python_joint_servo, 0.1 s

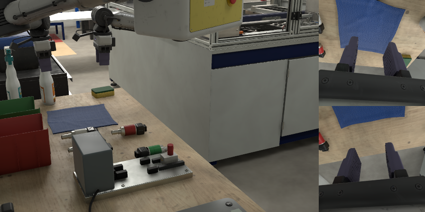R joints 48 25 -61 102 -126 101 2, 488 -88 229, 3 5 -100, 87 -49 0, 45. L joints 72 22 -87 74 77 -81 113, 597 103 228, -3 -4 -100, 87 -49 -1, 45. Torso joints 607. Base. Camera -672 941 604, 61 -72 -35, -77 -64 -2
right.servo_j([0.840, 0.437, -1.061, 1.775, -2.200, 1.757, 0.032])
right.gripper.move(0.045)
left.servo_j([1.255, 0.383, -1.516, 1.287, 1.350, -1.417, 1.972])
left.gripper.move(0.045)
torso.move(0.607)
base.move(0.000, 0.000, 0.000)

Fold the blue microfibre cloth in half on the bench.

right.servo_j([0.844, 0.432, -1.065, 1.765, -2.195, 1.768, 0.029])
left.servo_j([1.256, 0.382, -1.517, 1.291, 1.346, -1.415, 1.966])
torso.move(0.605)
